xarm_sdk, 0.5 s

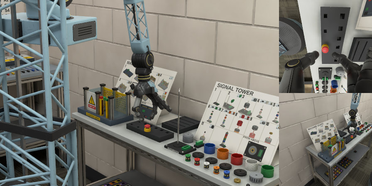R 640 -85 100, -2 -10 -99, 92 -39 2, 40, tips 0 -33 176, 30 124 157, 0 31 178, -30 122 159. Camera -1179 -1018 802, 85 45 -28, 47 -88 0
arm.set_servo_cartesian([640.3, -85.2, 100.1, 178.9, 5.7, 66.7])
arm.set_gripper_position(226)
arm.move_thumb(0.0, -33.1, 175.9)
arm.move_index(30.3, 124.4, 157.2)
arm.move_middle(0.0, 30.7, 178.1)
arm.move_ring(-30.3, 122.3, 159.1)

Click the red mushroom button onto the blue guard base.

arm.set_servo_cartesian([639.7, -89.3, 89.8, 178.5, 6.1, 68.6])
arm.set_gripper_position(227)
arm.move_thumb(0.0, -33.2, 175.8)
arm.move_index(30.3, 124.5, 157.1)
arm.move_middle(0.0, 30.8, 178.0)
arm.move_ring(-30.3, 125.5, 156.3)
